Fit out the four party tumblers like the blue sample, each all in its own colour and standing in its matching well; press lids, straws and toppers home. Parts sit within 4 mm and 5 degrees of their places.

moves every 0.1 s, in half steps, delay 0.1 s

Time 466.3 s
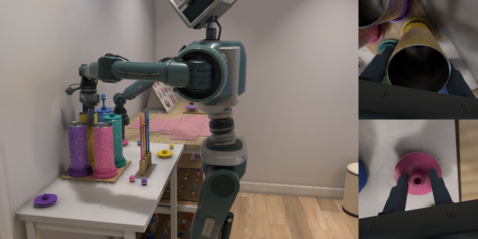C515 R427644678500600500516500599030e489549695 L406601610494600497449500586076e446536546

L500516500498500501500
L500508500
hold
L500504500
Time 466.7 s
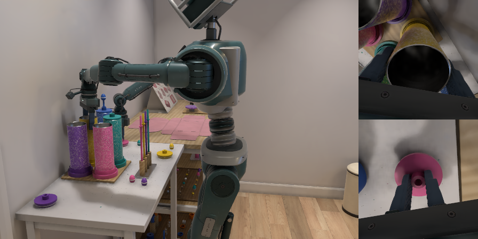C515 R427644678500600500516500599021e489549695 L406605610494600496449500586076e446538547

hold
L500498500500500500500
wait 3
L500500500500500500516
hold
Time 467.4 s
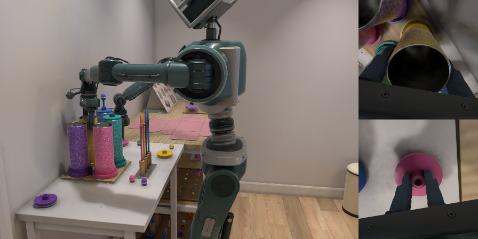C515 R427644679500600500516500599021e490549695 L406605610494600497449500586076e446538547

hold
hold
R500498500
R500482500 L500484500
